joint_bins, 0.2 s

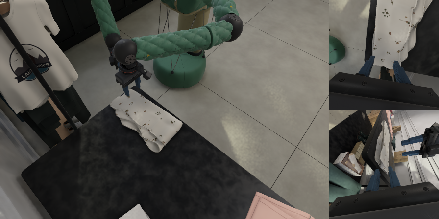R joints 110 1 -130 84 136 23 75, 900 325 880, 49 84 -23, 11 20 97, 24. L joints 95 46 -85 67 89 -99 -69, 956 465 946, 0 0 -100, 100 0 0, 53. Torso joints 495. Camera 1302 955 1680, -41 -36 -84, -68 74 2

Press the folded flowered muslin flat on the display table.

128 128 128 128 128 128 128 56 130 142 132 144 129 122 130 123 128
